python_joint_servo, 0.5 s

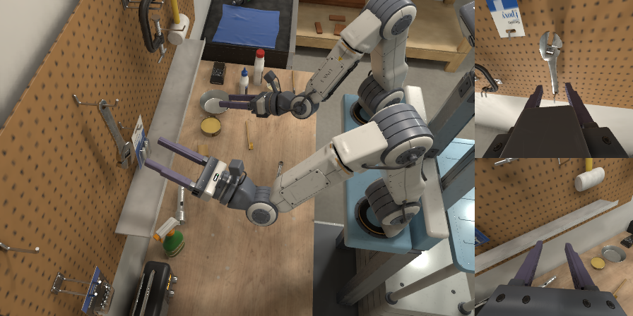R joints -33 13 136 -116 51 -8, 741 -89 503, 90 -26 -36, -38 -85 -35, 46. L joints 22 14 119 144 68 27, 834 264 718, 93 -22 29, 23 97 0, 46. Torso joints 992. Camera 633 657 1341, 5 -54 -84, -99 -13 2
right.servo_j([-0.575, 0.232, 2.372, -2.023, 0.897, -0.133])
right.gripper.move(0.046)
left.servo_j([0.381, 0.253, 2.072, 2.510, 1.188, 0.464])
left.gripper.move(0.046)
torso.move(0.992)

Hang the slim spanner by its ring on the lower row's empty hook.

right.servo_j([-0.561, 0.472, 2.445, -1.955, 0.782, 0.271])
left.servo_j([0.425, 0.217, 2.160, 2.480, 1.250, 0.458])
